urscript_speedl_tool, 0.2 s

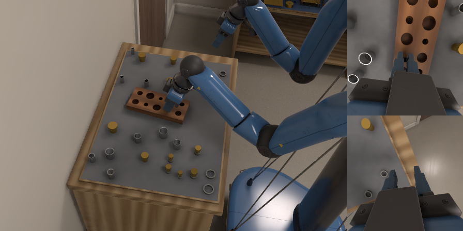R 208 956 1146, -31 94 13, 39 0 92, 40. L 21 1008 853, -29 95 12, 35 -1 94, 11. Base. Camera 1070, 3 78 63, 100 -4 0

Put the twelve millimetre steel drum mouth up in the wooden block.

speedl(in_tool([0.000, 0.000, 0.000, 0.00, 0.00, 0.00]), a=5) # right
rq_move(147) # right
speedl(in_tool([-0.006, 0.000, 0.028, 0.15, -0.20, -0.46]), a=5) # left
rq_move(237) # left
set_base([0.000, 0.000, 0.00])
